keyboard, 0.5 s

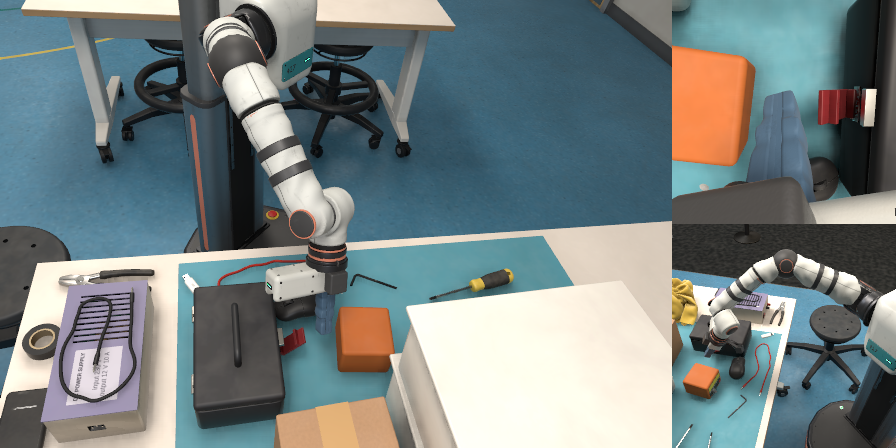R 66 735 462, 5 88 -47, -88 -18 -43, 0. Camera 1585, 9 72 69, 99 -12 0

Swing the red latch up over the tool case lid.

> a16 f25 s4
